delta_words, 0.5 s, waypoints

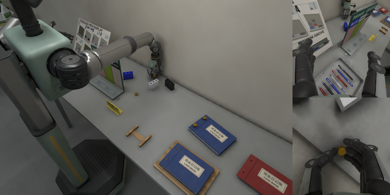R 32 881 1109, -2 100 -4, -98 -3 -21, 17, tips 0 -17 143, 23 13 145, 0 18 147, -23 13 145. L -572 639 1194, 85 51 -10, -3 -14 -99, 126, tips 0 76 145, 23 -74 147, 0 -74 147, -23 -74 147. Base. Camera 900, -3 71 71, 100 4 0

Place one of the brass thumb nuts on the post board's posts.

R right 5 up 54 near 13 tipaway 2 ccw 4 tipright 2 close 14t500502500i500501501m500496499r500501501 L right 0 B500500500
